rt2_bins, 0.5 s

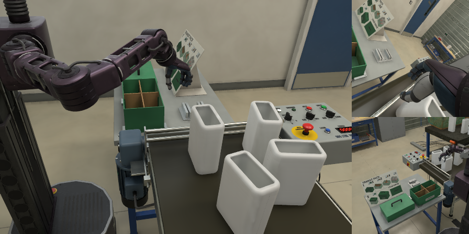R 538 -212 225, 2 4 -100, 91 42 4, 40, tips 12 13 105, 17 66 105, 4 66 105, -11 66 102, -23 68 92. Base. Camera 325 -1007 621, 22 81 -54, 97 -24 3

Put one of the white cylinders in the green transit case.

0 144 56 136 121 131 59 129 128 128 128 128 128 128 128 128 128 128 128 128 128 128 128 128 128 128
